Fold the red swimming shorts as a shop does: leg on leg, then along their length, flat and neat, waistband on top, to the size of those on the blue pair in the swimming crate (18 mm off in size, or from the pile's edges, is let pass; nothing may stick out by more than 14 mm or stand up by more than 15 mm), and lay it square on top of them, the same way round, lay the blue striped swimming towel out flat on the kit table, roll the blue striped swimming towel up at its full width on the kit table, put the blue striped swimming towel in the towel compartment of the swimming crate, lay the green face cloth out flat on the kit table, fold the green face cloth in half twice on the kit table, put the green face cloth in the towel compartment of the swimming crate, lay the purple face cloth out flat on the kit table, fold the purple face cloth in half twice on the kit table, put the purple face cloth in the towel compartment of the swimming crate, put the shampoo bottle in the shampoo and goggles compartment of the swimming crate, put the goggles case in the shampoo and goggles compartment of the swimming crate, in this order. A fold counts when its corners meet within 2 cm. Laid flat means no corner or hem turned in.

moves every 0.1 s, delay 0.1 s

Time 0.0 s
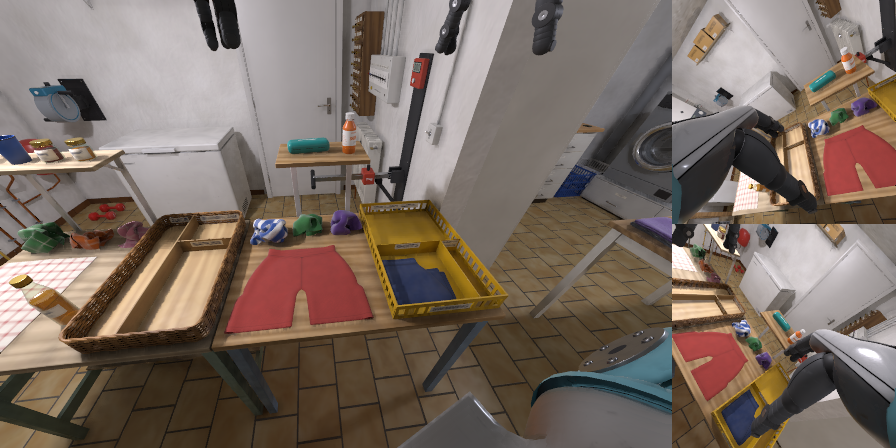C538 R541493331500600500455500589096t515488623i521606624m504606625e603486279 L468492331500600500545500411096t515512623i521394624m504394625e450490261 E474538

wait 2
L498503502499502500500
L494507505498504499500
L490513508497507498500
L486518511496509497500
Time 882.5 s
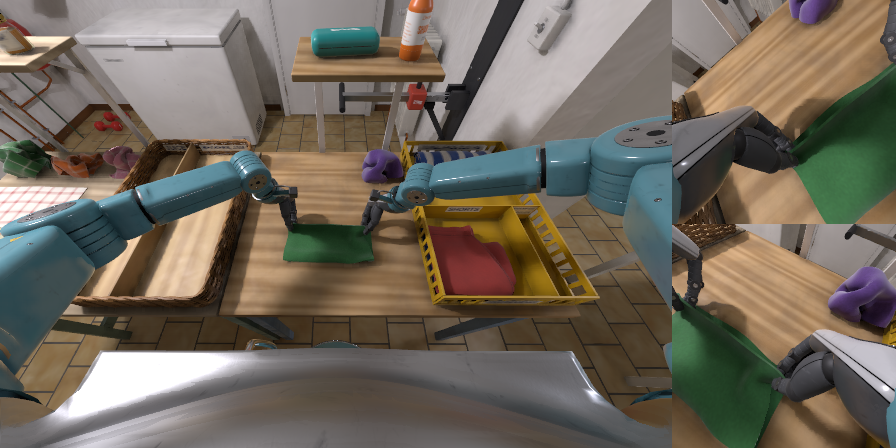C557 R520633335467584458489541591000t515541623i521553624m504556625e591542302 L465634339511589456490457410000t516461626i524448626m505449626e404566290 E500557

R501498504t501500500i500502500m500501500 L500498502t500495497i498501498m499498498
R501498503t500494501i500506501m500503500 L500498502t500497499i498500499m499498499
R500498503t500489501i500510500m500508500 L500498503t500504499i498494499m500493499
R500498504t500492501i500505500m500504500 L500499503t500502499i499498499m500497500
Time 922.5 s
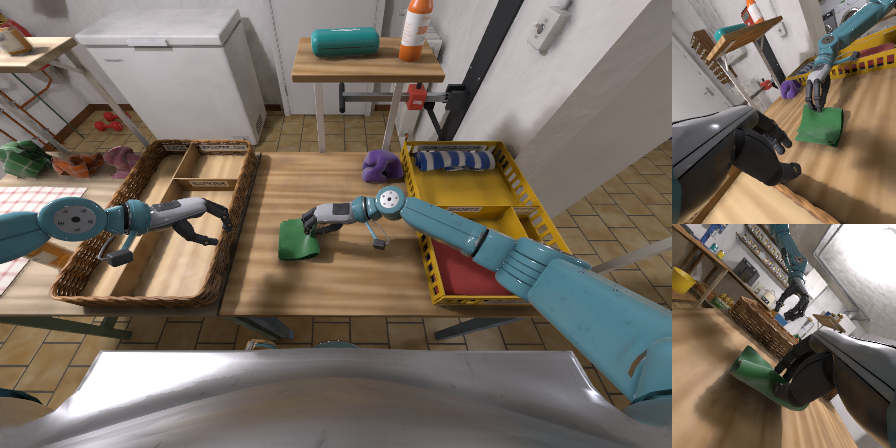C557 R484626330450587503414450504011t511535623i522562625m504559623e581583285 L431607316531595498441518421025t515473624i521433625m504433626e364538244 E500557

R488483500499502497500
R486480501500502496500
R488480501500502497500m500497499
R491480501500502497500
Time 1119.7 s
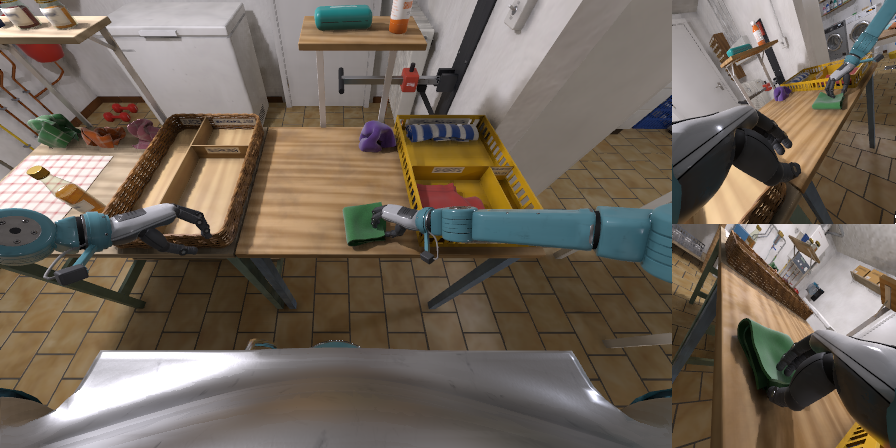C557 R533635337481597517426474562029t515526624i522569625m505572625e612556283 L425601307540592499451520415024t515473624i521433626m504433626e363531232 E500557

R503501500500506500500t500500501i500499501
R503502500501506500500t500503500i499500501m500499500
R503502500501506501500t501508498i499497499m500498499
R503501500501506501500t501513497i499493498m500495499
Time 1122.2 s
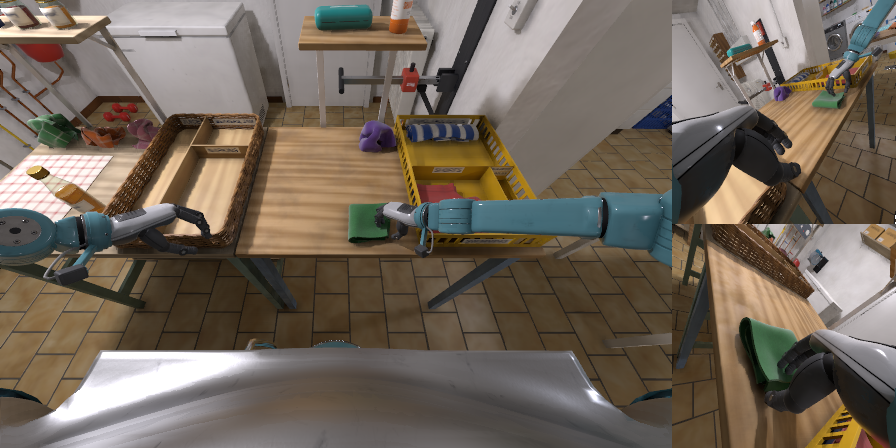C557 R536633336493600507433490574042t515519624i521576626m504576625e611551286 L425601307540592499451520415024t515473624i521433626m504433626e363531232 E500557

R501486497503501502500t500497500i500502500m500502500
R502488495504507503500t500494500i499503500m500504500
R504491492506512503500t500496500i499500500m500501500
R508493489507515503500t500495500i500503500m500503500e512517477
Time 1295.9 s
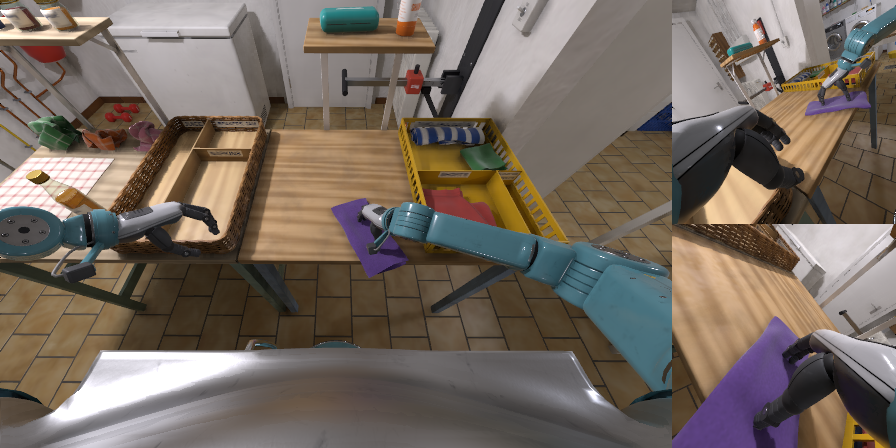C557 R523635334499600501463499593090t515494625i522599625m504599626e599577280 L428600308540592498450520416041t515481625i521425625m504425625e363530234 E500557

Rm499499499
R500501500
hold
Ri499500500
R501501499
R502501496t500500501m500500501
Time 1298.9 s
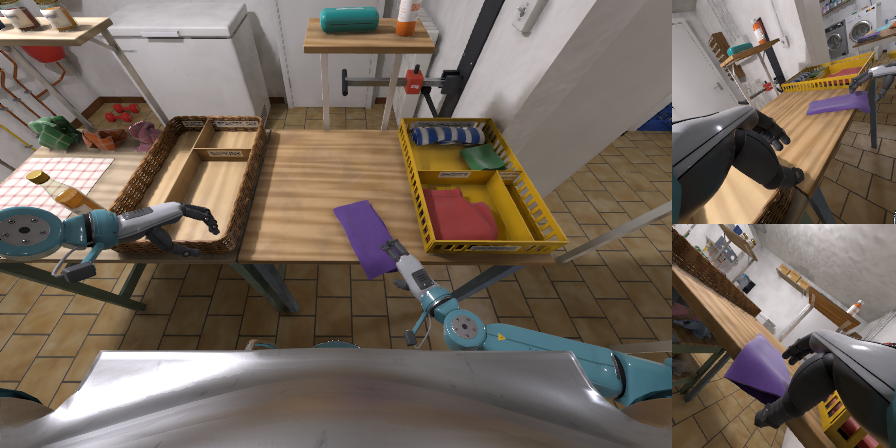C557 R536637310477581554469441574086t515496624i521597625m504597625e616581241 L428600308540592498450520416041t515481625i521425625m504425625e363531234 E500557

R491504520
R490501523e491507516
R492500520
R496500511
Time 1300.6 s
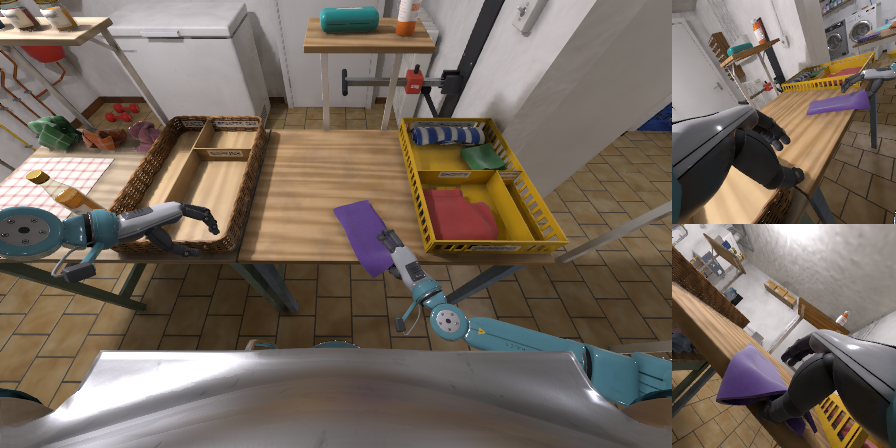C557 R532633318472571565473430566074t515503625i521591626m504593625e612585243 L428600308540592498450520416041t515481625i521425625m504425625e363530234 E500557

R501491500499500499500t500504500i500496500m500495500
R500494501498501499500
R499496502497500498500t500506500i500494500m500493500
R499497502496500498500t500504500m500495500
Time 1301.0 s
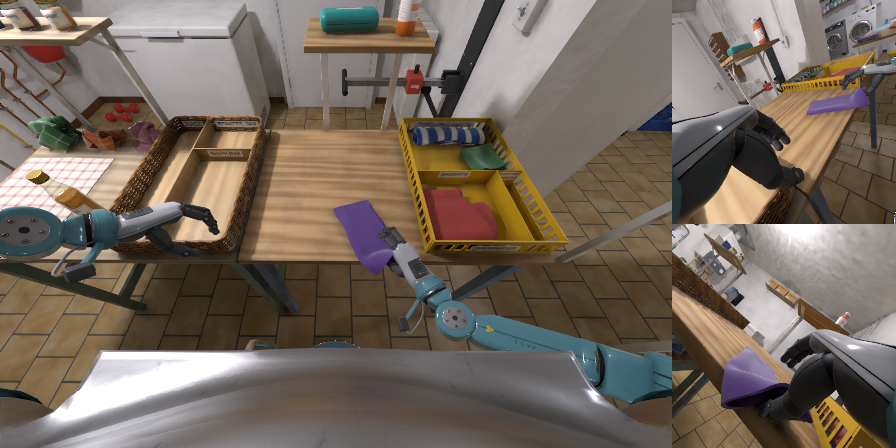C557 R532630318473573563472431567068t515506625i521588626m504589625e613583243 L428600308539592498450520416041t515481625i521425625m504425625e363530234 E500557

R500498502496500498500t500504500i500496500m500495500
R500499501497500499500t500503500i500496500m500495500
Rt500504500i500496500
Rt500501500i500499500m500499500
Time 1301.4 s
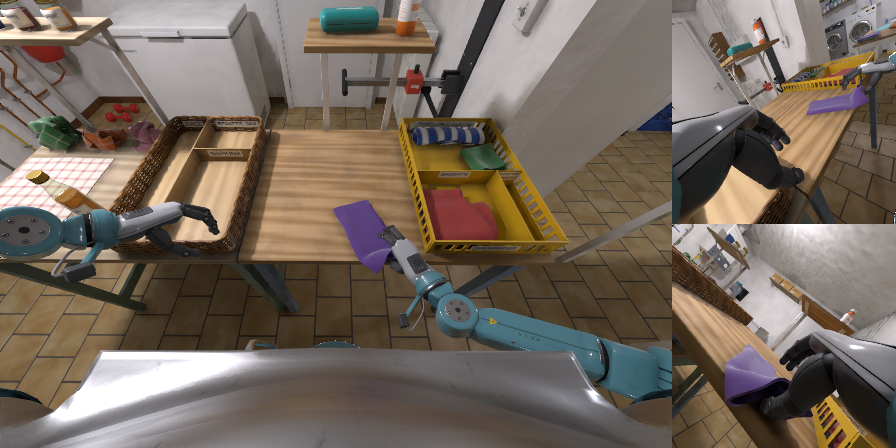C557 R532629318475577559470436570057t515510625i521583626m504582626e614582245 L428600308539592498450520416041t515481625i521425625m504425625e363530234 E500557

Rt500506500i500497500m500498500
Rt499500500i500499500m500499500
Rt500504499i500496499m500497499
Rt500499500i501500500m500501500
hold
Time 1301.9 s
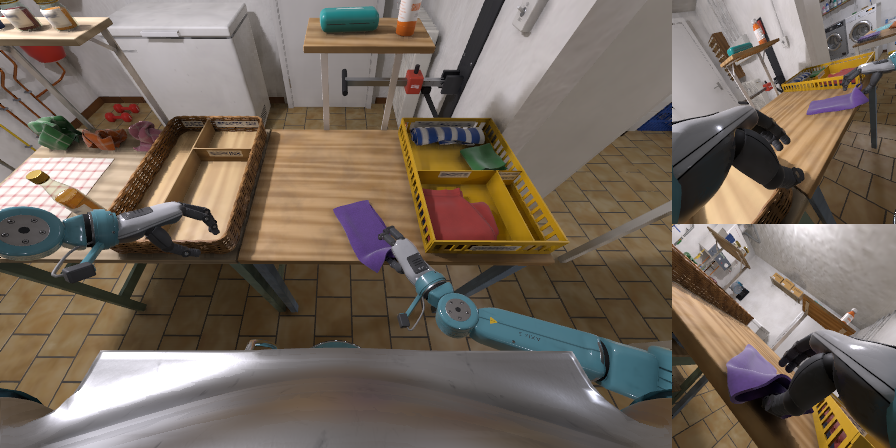C557 R532629318475577559470436571049t515515624i521578625m504579625e614582245 L428600308539592498450520416041t515481625i521425625m504425625e363530234 E500557

Ri500502500
hold
hold
R503501493505500502500
R506501487511500505500
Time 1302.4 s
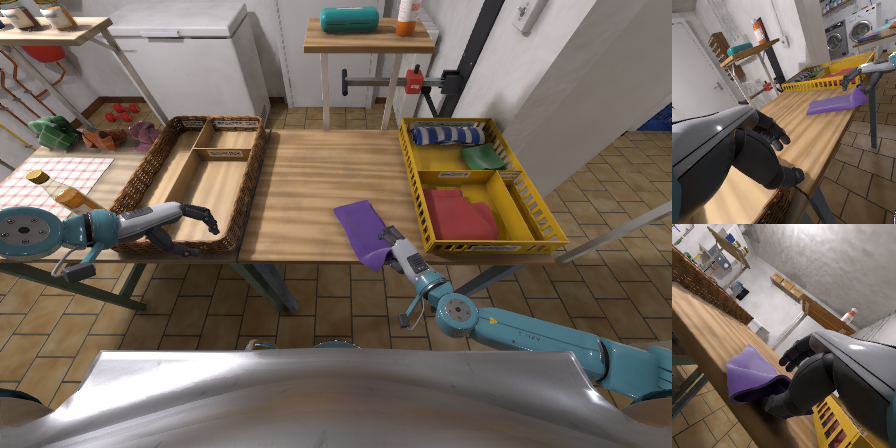C557 R532629318475576560470435570052t515513625i521580625m504580626e614582245 L428600308539592498450520416041t515481625i521425625m504425625e363530234 E500557

R506502485513500506500
R504502488513500506500
R503502491513500505500
R502502494513500505500
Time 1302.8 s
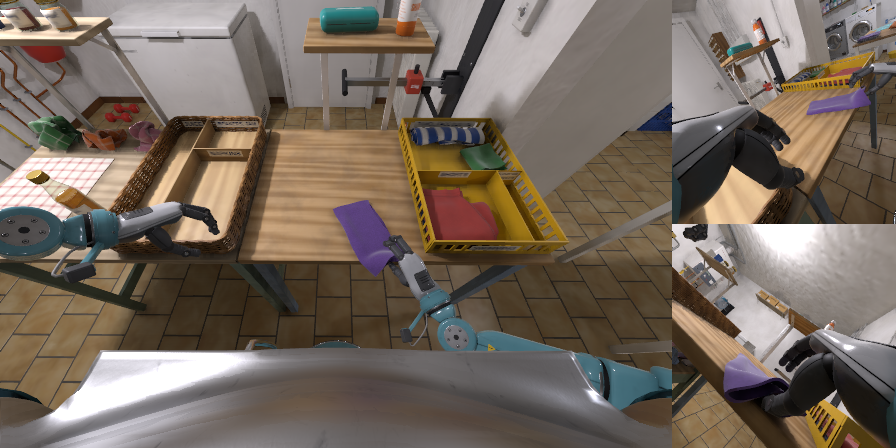C557 R534629313469562572476421557052t515513625i521580625m504581626e614583239 L428600308540592498450520416041t515481625i521425625m504425625e363530234 E500557

R501501496508500503500
hold
hold
R500500501500500500500
hold
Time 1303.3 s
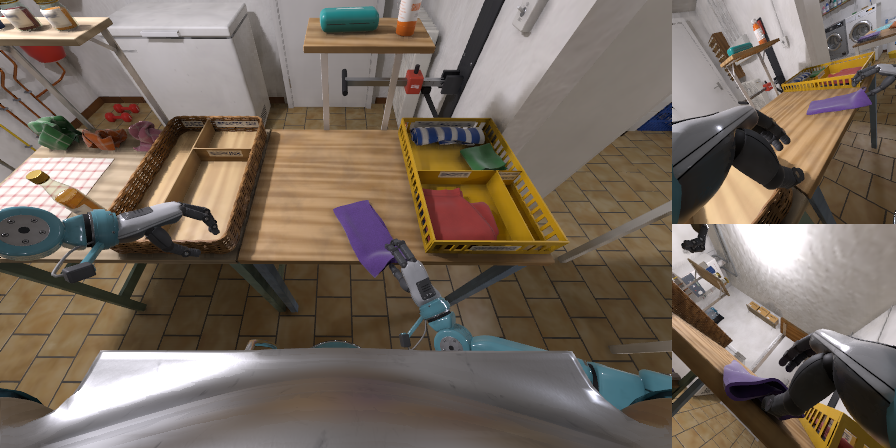C557 R535629312467553578479415549052t515513625i521580625m504581626e612585238 L428600308539592498450520416041t515481625i521425625m504425625e363530234 E500557

hold
R501503498505500502500
R501505497510500504500
R499504500508500503500
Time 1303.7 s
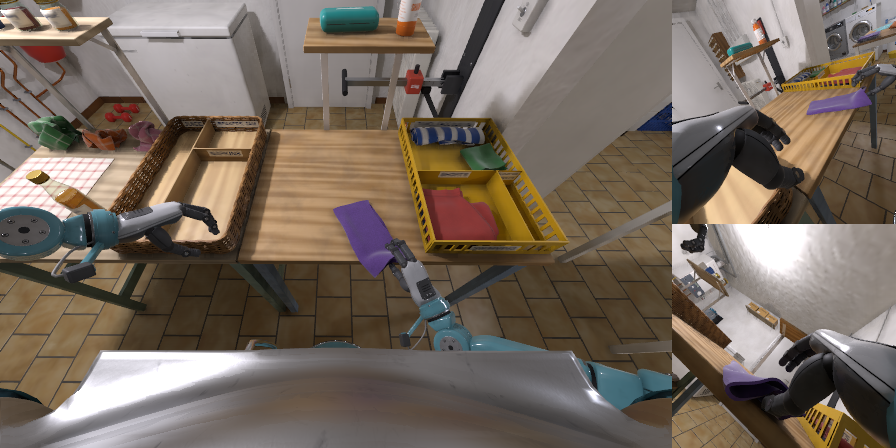C557 R535629312466551579480414547052t515513625i521580625m504581626e611586238 L428600308539592498450520416041t515481625i521425625m504425625e363530234 E500557

R498502504
R497500508
R496500510
R496500510
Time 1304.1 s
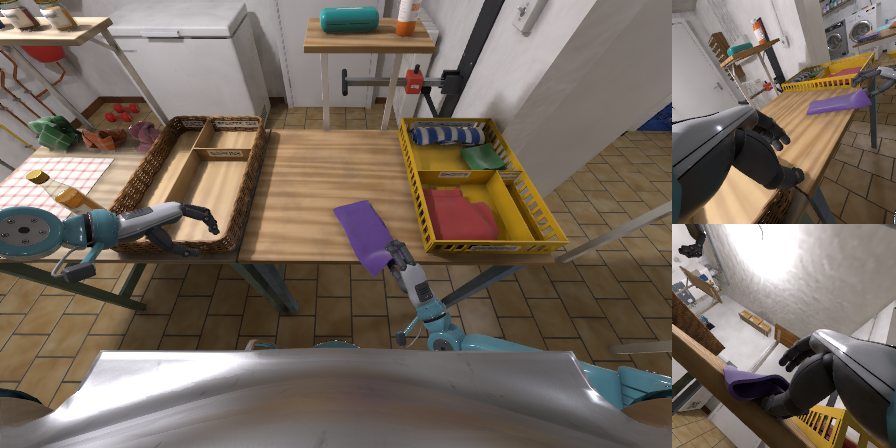C557 R534630313465544583483410540052t515513625i521580625m504581626e608589239 L428600308539592498450520416041t515481625i521425625m504425625e363530234 E500557

R497500507
hold
R500500501
hold
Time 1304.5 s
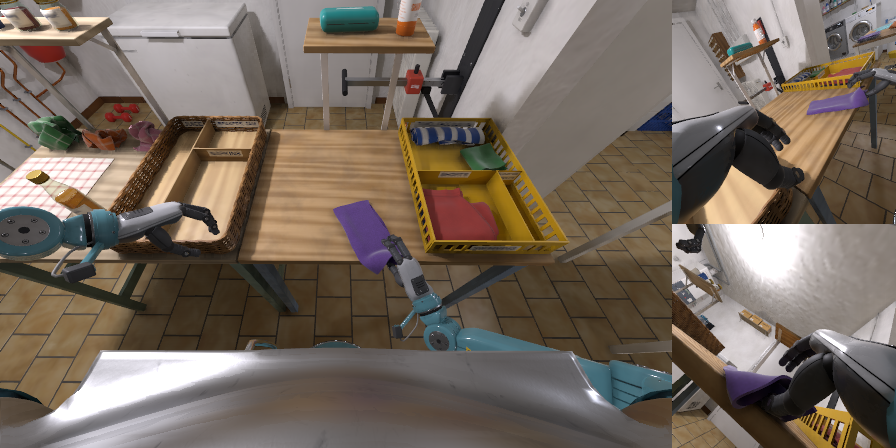C557 R533630316465544583483410540052t515513625i521580625m504581626e607589241 L428600308539592498450520416041t515481625i521425625m504425625e363530234 E500557

hold
R502500496t500503499i500499500m500499499
R503500492t500507499i500496500m500497499
R503500492t500501500i500500501m500499500
R502501494t500504500i500497500m500498500
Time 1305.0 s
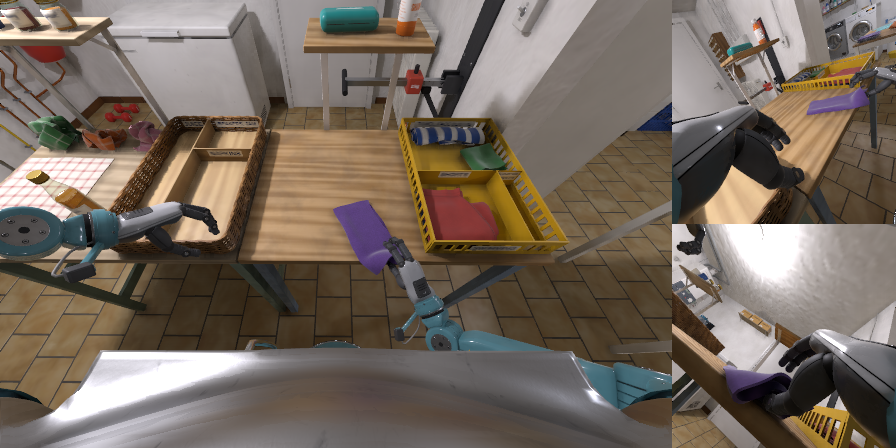C557 R534630314465544583483410541046t515517624i521578625m504579625e608589240 L428600308539592498450520416041t515481625i521425625m504425625e363530234 E500557

Rt500499500i500499500
Rt500503500i500497499m500499500
Rt500499500i501500500
Ri500501500
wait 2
R502499496t500498500i500502500m500501500
R503498493t500496500i500503500m500503500
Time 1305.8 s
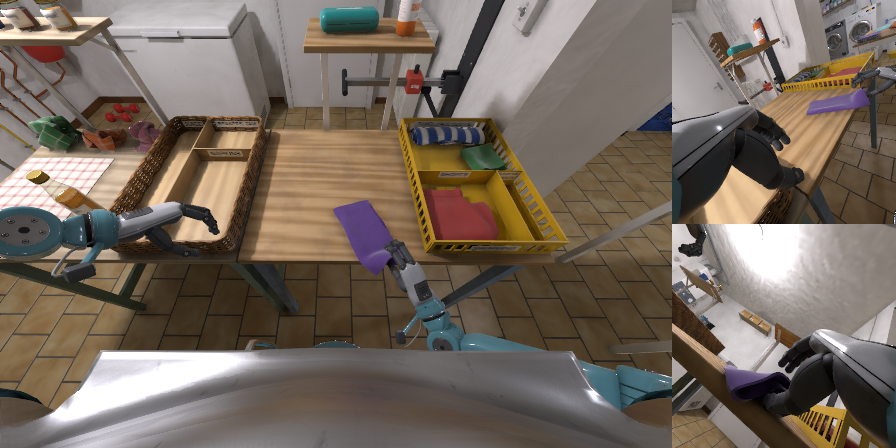C557 R534630313465544583483410541046t515517624i521577625m504578625e608589239 L428600308539592498450520416041t515481625i521425625m504425625e363530234 E500557

R503499492t500497500
R503500492t500497500i500502500
R503504493t500493500i500507500m500506500
R502507494t500497500i500502500m500502500
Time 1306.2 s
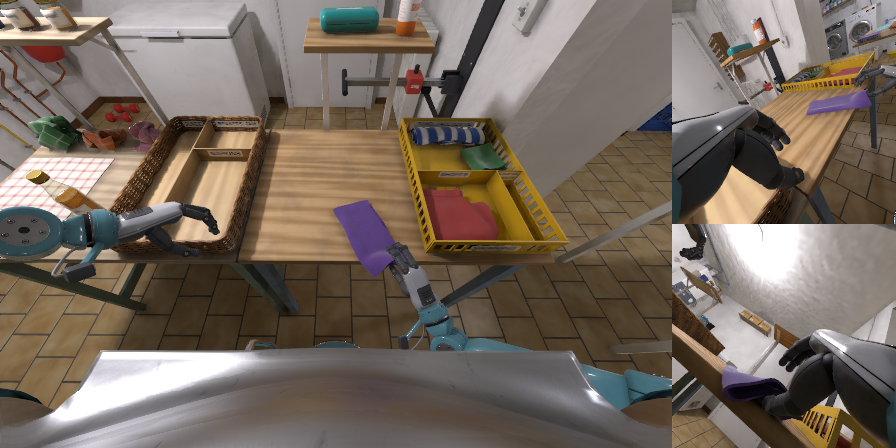C557 R535630310465544583483410541052t515514624i521580625m504580625e610587238 L428600308539592498450520416041t515481625i521425625m504425625e363530234 E500557

R501511498t500493500i500506500m500506500
R499512502t500498500i500502500m500502500
R498512504t500493500i500507500m500507500
R499510503
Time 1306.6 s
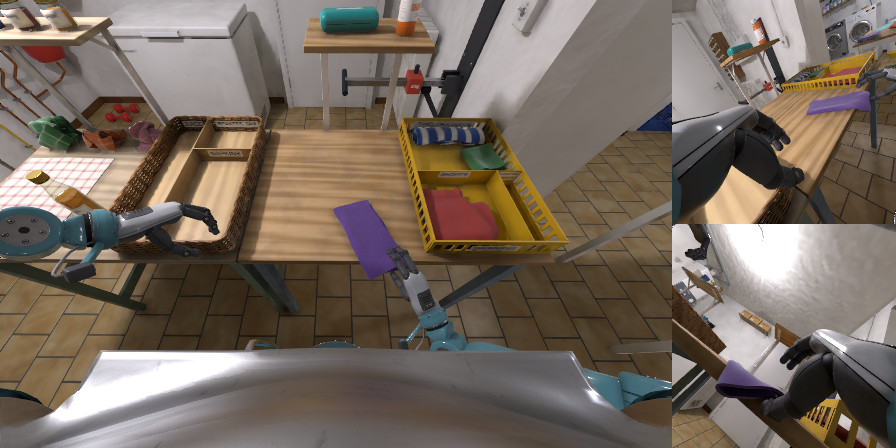C557 R536634309465544583483410540064t515507624i521586625m504586625e608589238 L428600308539592498450520416041t515481625i521425625m504425625e363530234 E500557

hold
R500502501
hold
hold
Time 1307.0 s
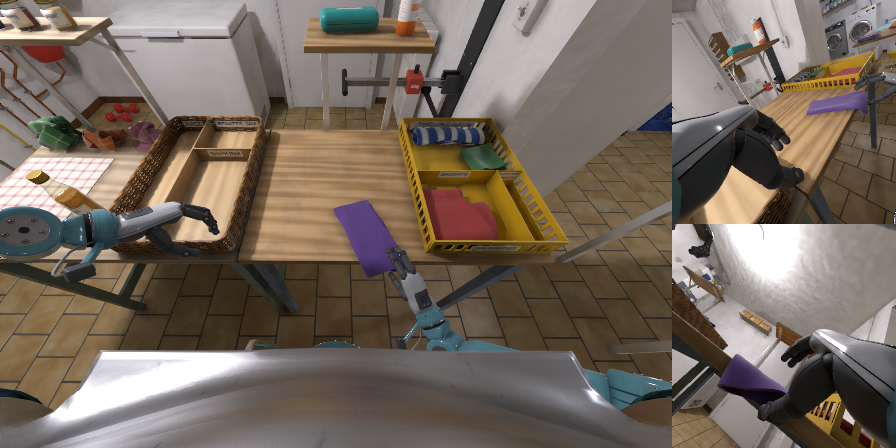C557 R536636310465544583483410540073t515503624i521591625m504591625e606590239 L428600308539592498450520416041t515481625i521425625m504425625e363530234 E500557

hold
hold
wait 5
R500503499t500504500i500498500m500499500
R500506499t501508500i500496500m500498500
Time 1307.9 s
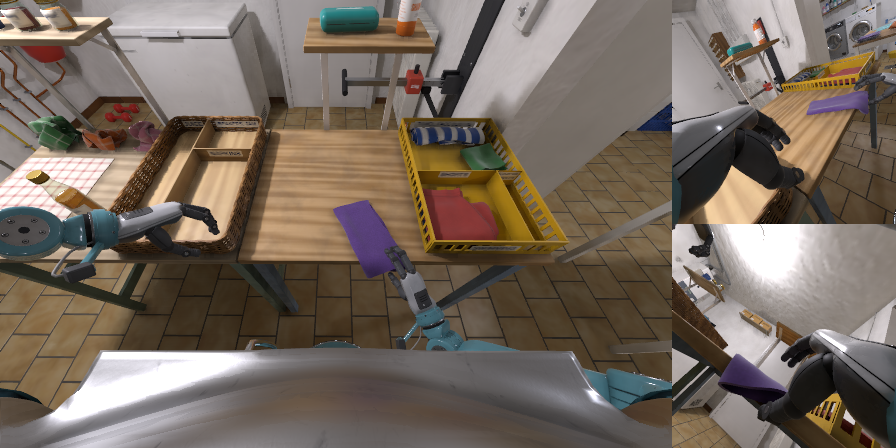C557 R536637310465544583483410540073t515503624i521591625m504591625e606590239 L428600308539592498450520416041t515481625i521425625m504425625e363530234 E500557

R500507499500500501500t500505500i500495500m500495500
R500506500t500504500i500497500m500498500
R500505500i500498500m500498500
R500505500t500504500i500495500m500495500
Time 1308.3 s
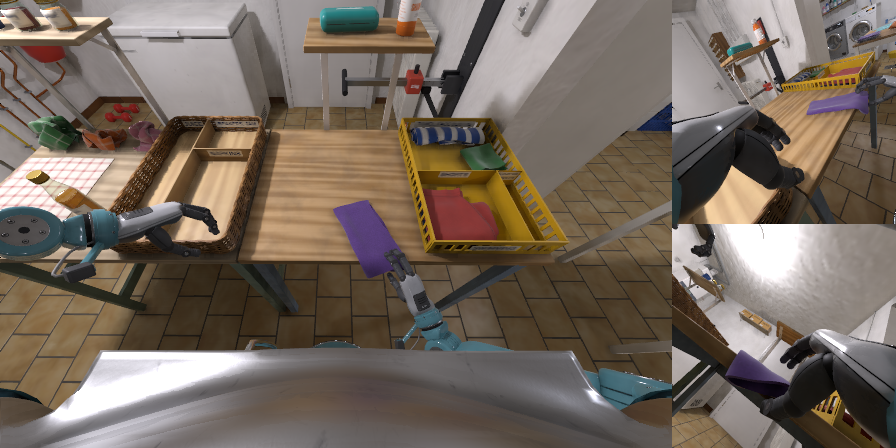C557 R536639310464544583483410540063t515509624i521586625m504587625e605591239 L428600308539592498450520416041t515481625i521425625m504425625e363530234 E500557

R500505500i500495500
R500505501499500499500t500505500i500495500m500495500
R500505501498500499500i500496500m500495500
R500504501498500499500t500503500i500498500m500499500
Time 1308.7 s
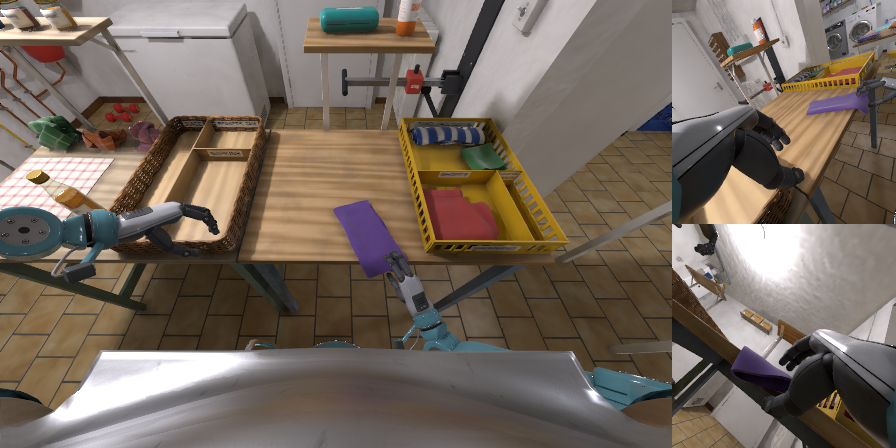C557 R536642310465545582483411541053t515513624i521581625m504582625e604592239 L428600308539592498450520416041t515481625i521425625m504425625e363530234 E500557

R499503501498500499500t500501500i500498500m500499500
R499502501498500499500
Rt500505500i500496500m500497500
Rt500502500i500498500m500496500
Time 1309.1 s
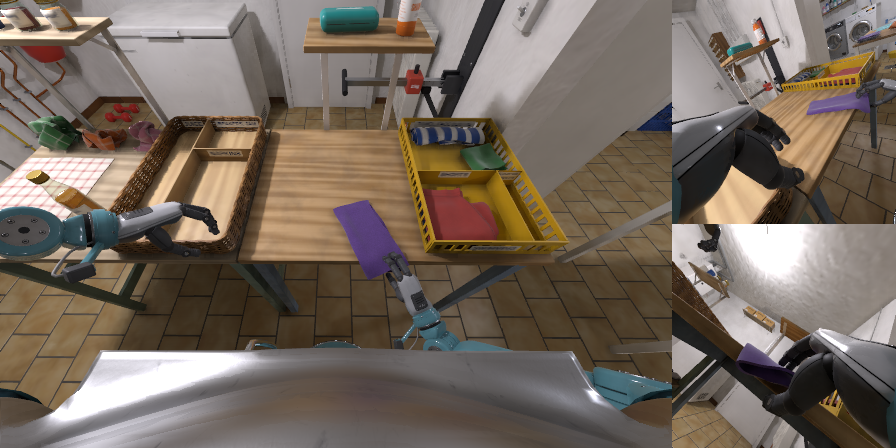C557 R535643310465547581482412544049t515515624i521578625m504580625e604592239 L428600308539592498450520416041t515481625i521425625m504425625e363530234 E500557

Rt500504500i500497500m500499500
Rt500499500i500499500m500498500
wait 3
R500501501504500502500t500501500m500499500
R499501502508500503500t500505500i500497500m500498500
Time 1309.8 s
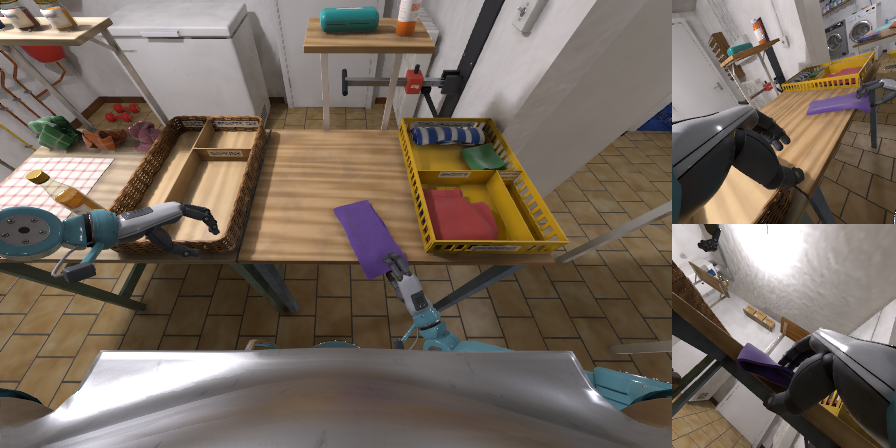C557 R535643310465545582482411542045t515517624i521577625m504578625e603593239 L428600308539592498450520416041t515481625i521425625m504425625e363530234 E500557

R499501502510500504500t500502500i500498500
R499500502508500504500t500504500i500495500m500495500
R499499502502500501500t500504500i500495500m500495500
R500496502496500498500i500495500m500495500
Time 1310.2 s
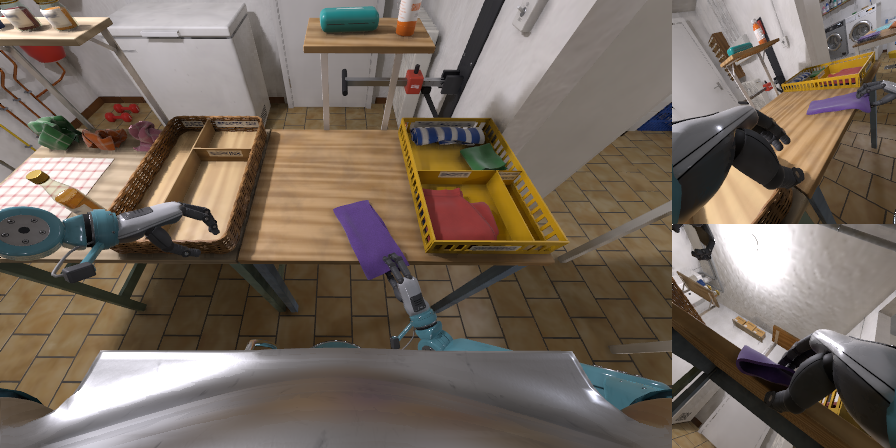C557 R535642311463535586487406532038t515520624i521573625m504574625e599595241 L428600308539592498450520416041t515481625i521425625m504425625e363530234 E500557

R500495502493500497500t500504500i500495500m500495500
R500494501493500497500t500504500i500495500m500495500
R500494501493500497500i500495500m500495500
R499494501493500497500t500506500i500494500m500495500
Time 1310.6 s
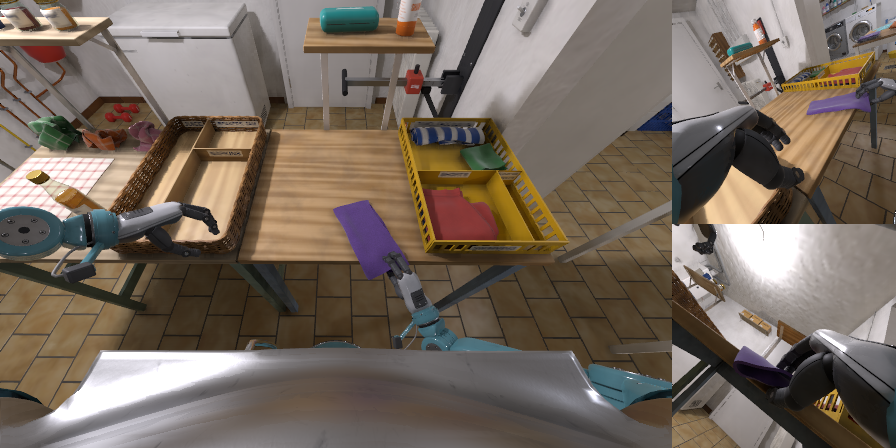C557 R535641312465544582483410541028t516525624i521568626m505569626e603593240 L428600308540592498450520416041t515481625i521425625m504425625e363530234 E500557

R499495501493500497500t500504500i500494500m500495500
R500496501493500497500t500504500i500494500m500494500
Rt500504500m500495500
R500499500
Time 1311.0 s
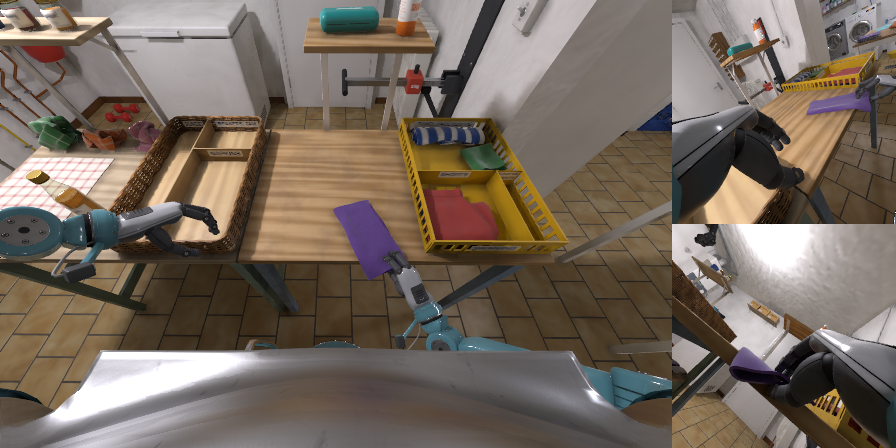C557 R535639312467554578479416550017t516530624i521561626m505562626e607590239 L428600308540592498450520416041t515481625i521425625m504425625e363530234 E500557

Rt500502499i500496499m500498499
Rt500507498i500492498m500496498
Rt500511497i500490497m500494498
Rt501511497i499491497
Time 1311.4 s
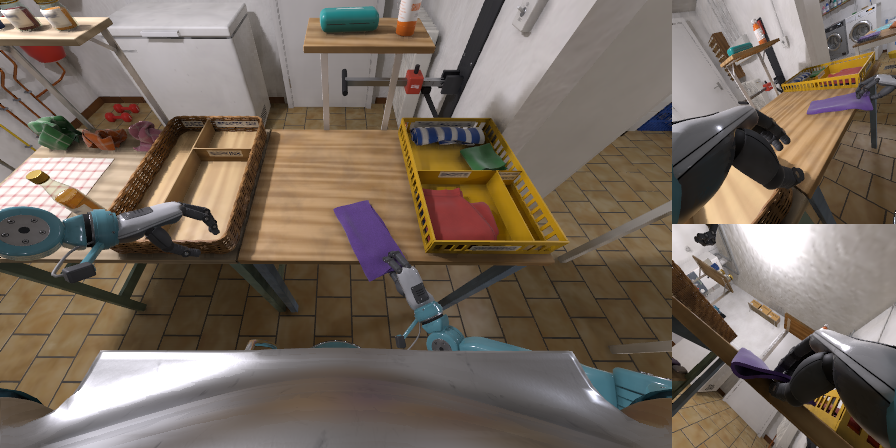C557 R535639312467554578479416549007t516536623i521558625m505559625e607589239 L428600308539592498450520416041t515481625i521425625m504425625e363530234 E500557

hold
Rt500505499
Rt500502499i500494498m500497499
hold
R501500499t501507498i500491497m500495498
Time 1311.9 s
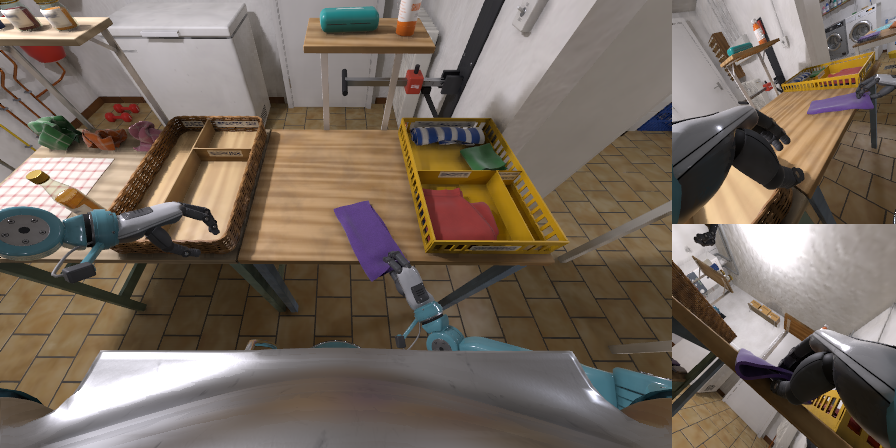C557 R535639312467554578479416549006t515537623i521557625m504559625e607589239 L428600308539592498450520416041t515481625i521425625m504425625e363530234 E500557

R501499498t501509497
R501499498
Ri499491497
R500500499
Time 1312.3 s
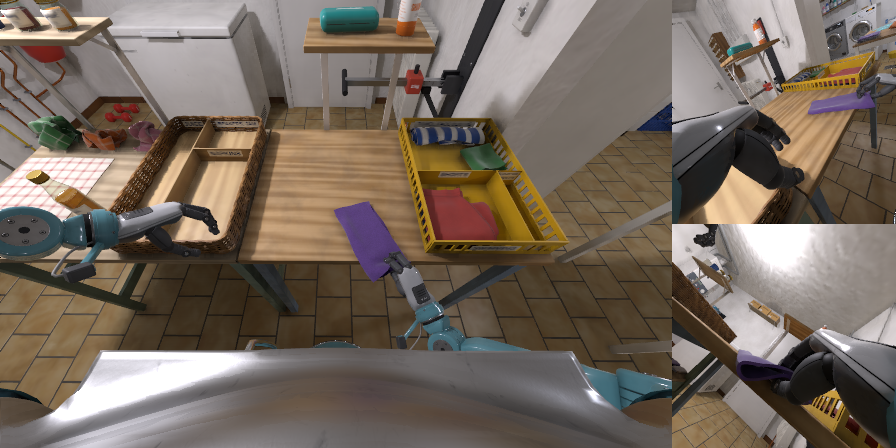C557 R535638311467554578479416550005t515538623i521556625m504558625e608589238 L428600308540592498450520416041t515481625i521425625m504425625e363530234 E500557

hold
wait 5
R500497501495500498500
R500493502491500496500
R500490502490500496500
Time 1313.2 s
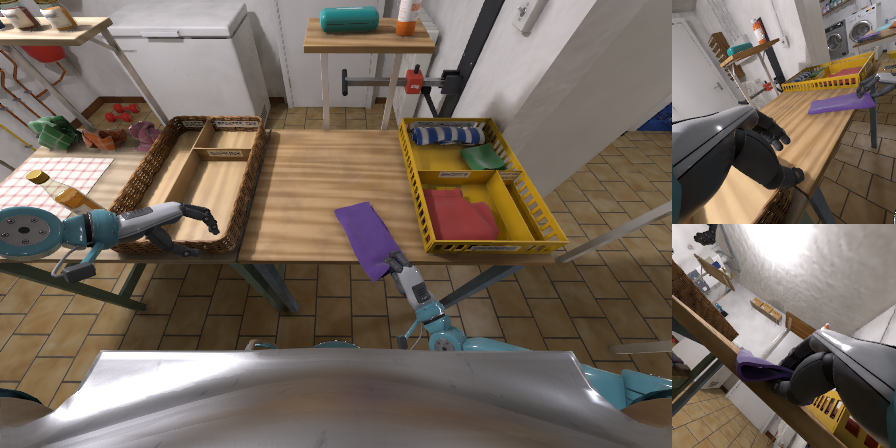C557 R535637311468558575477419553004t515537623i520555625m504558625e609588238 L428600308540592498450520416041t515481625i521425625m504425625e363530234 E500557

R499489502490500496500
R499488504489500496500
R498487506489500495500
R497486508489500495500
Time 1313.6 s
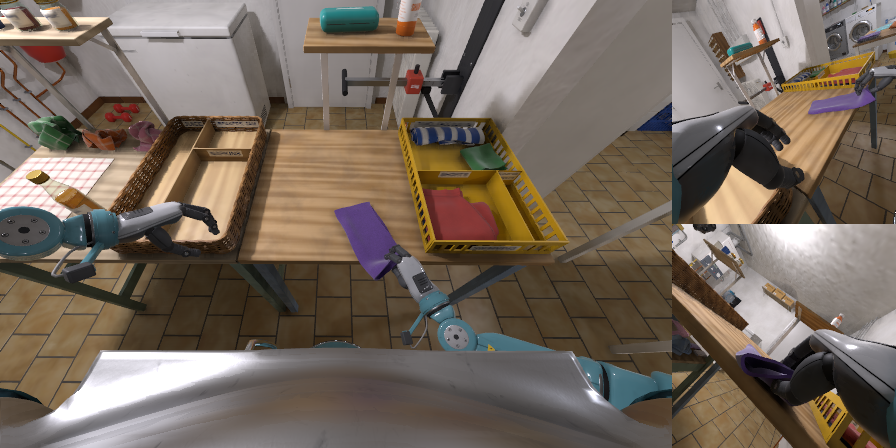C557 R535632313473572563472431567004t515537623i520555625m504558625e614583238 L428600308539592498450520416041t515481625i521425625m504425625e363530234 E500557

R496486508489500495500
R497488507489500495500
R498492505489500496500
R499496503492500497500
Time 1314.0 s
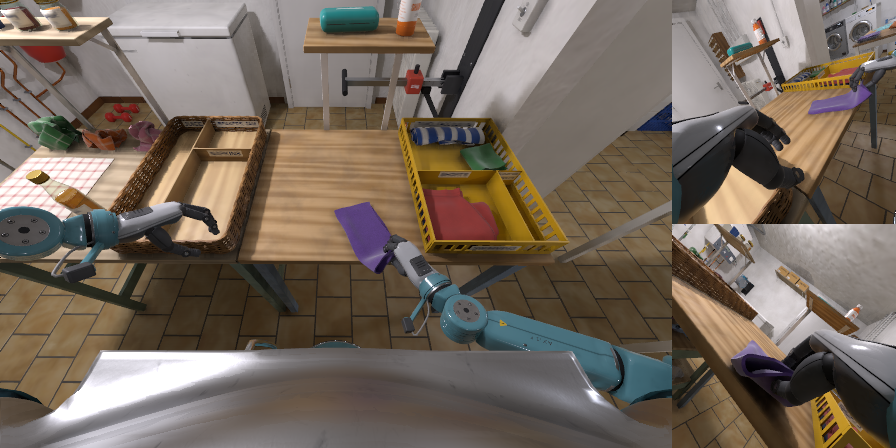C557 R533628315478582553468443576004t515537623i520555625m504557625e616581241 L428600308539592498450520416041t515481625i521425625m504425625e363530234 E500557

R499499501497500499500t501509497
hold
hold
hold
R497490508495500498500
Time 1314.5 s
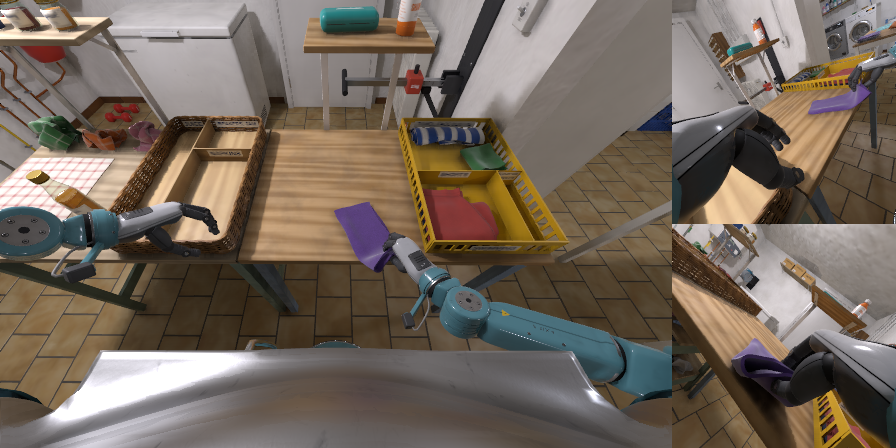C557 R533628315479585549467447578004t515537623i520555625m504557625e616580244 L428600308539592498450520416041t515481625i521425625m504425625e363530234 E500557

R493480516490500496500
R491478520488500495500e497490539
R490481519487500495500m500496499e493490540
R491484518487500494500
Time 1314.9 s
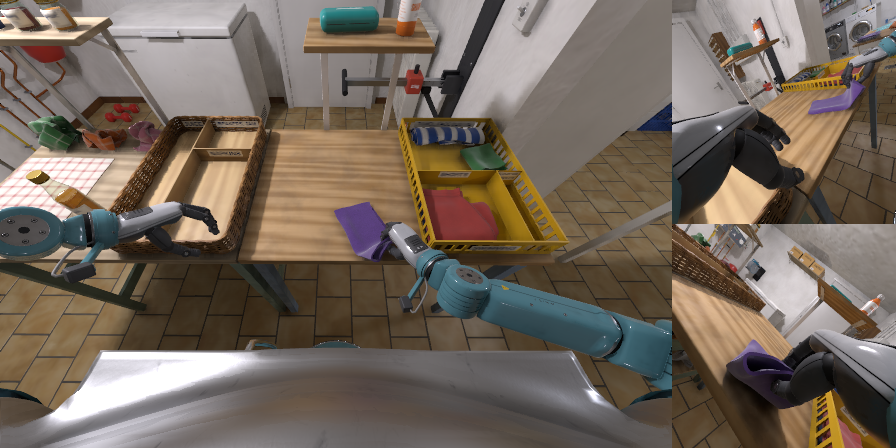C557 R531622320483590539465457584004t515537623i520554625m504557625e615578254 L428600308539592498450520416041t515481625i521425625m504425625e363530234 E500557

R490488518487499495500
R491492518488499495500t501510497
R491495519488500495500
R491496518489500496500
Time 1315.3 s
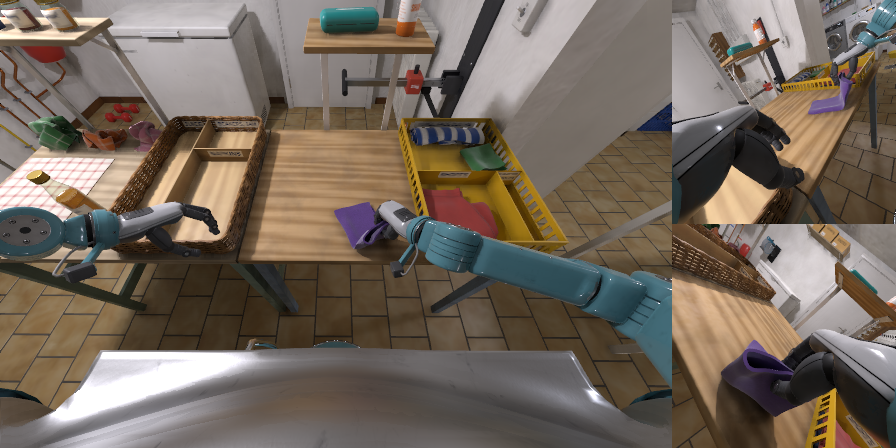C557 R527617328492598520461478590004t515536623i520554625m504556625e608575272 L428600308539592498450520416041t515481625i521425625m504425625e363531234 E500557

R491496518489500496500
R492498519489500495500
R491499520489500495500
R491503521488500495500
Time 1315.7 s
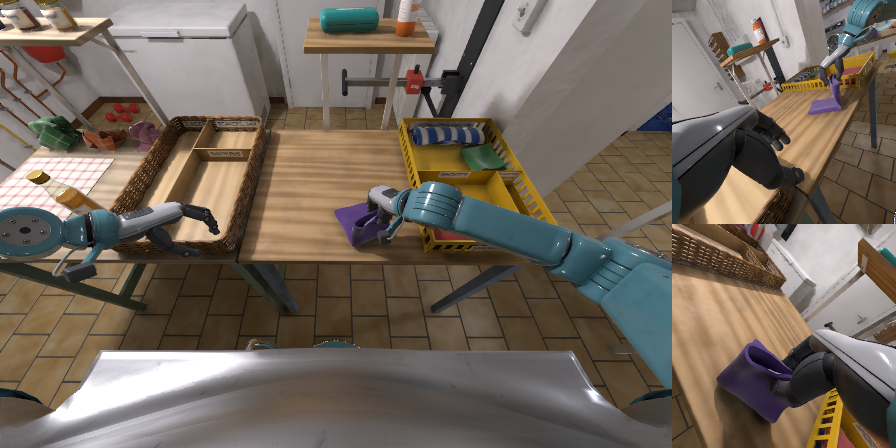C557 R524616335498600506461494592004t516536623i520554625m504556625e602573281 L428600308539592498450520416041t515481625i521425625m504425625e363531234 E500557

R490506522488500495500i500493498
R490510522487500495500
R490513522487500495500
R491515520489500495500t501512496i500493497
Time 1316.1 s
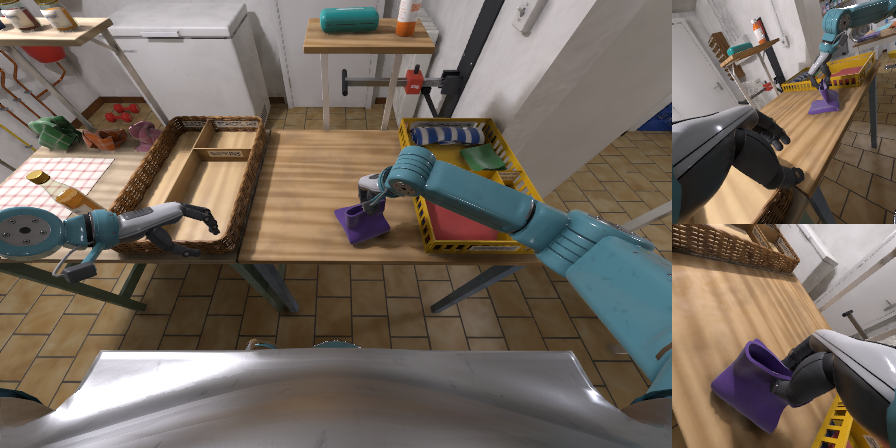C557 R520618343505599487461514591004t516536624i521553625m504556625e591570291 L428600308539592498450520416041t515481625i521425625m504425625e363531234 E500557

R492515517491500496500
R494513514492501497500m500497499
R495510510493501497500
R497505505496500498500
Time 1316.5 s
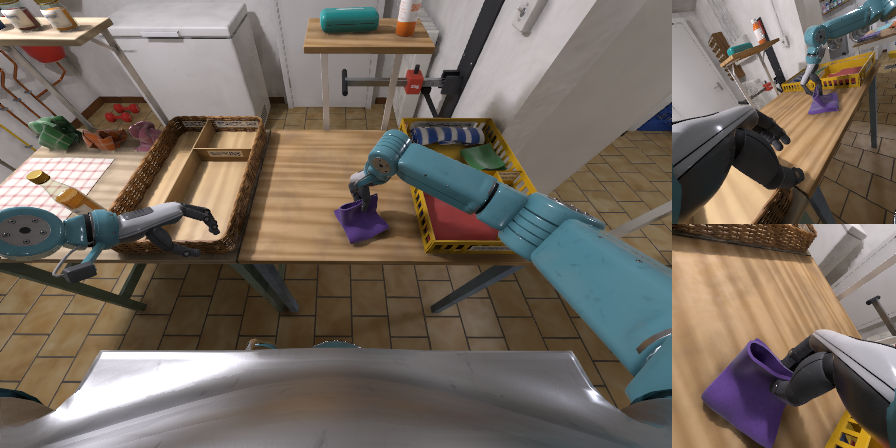C557 R517624350511595472462530588004t516536624i521553625m504556625e578569297 L428600308539592498450520416041t515481625i521425625m504425625e363531234 E500557

hold
hold
hold
hold
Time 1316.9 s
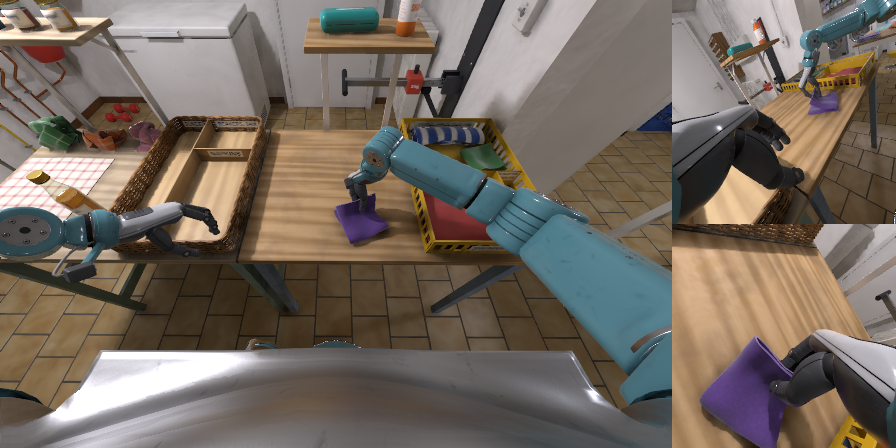C557 R516626351513594468463534586004t516536624i521553625m504555625e575568298 L428600308539592498450520416041t515481625i521425625m504425625e363531234 E500557

hold
R500505503499500499500
R500509505498500499500
R499510506498500499500
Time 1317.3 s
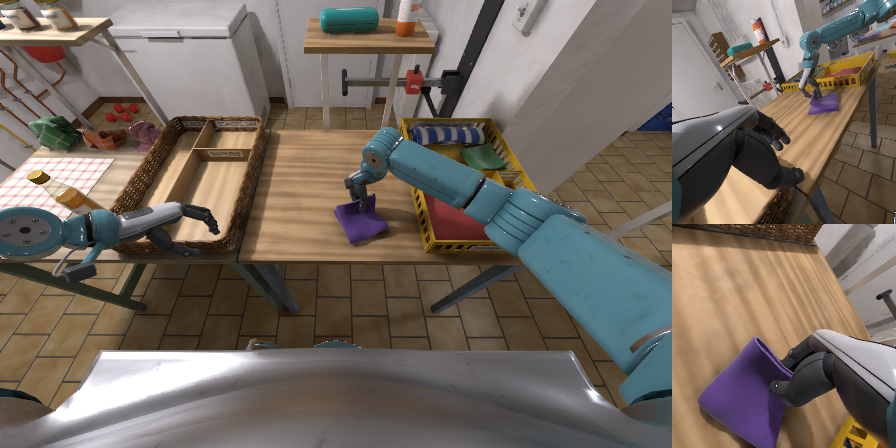C557 R516628352514593467463536586004t516536624i521553625m504555625e573568299 L428600308539592498450520416041t515481625i521425625m504425625e363531234 E500557

R499509505498500499500
R500507504498500499500
R499505504498500499500
R500504503498500499500
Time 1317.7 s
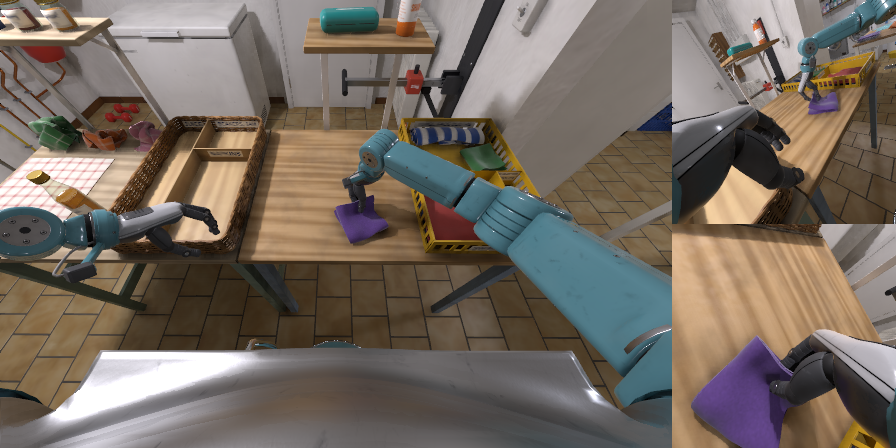C557 R516630354515592464464539585004t516536624i521553625m504555625e570568299 L428600308539592498450520416041t515481625i521425625m504425625e363531234 E500557

R499503502
R500501501499500500500
hold
hold
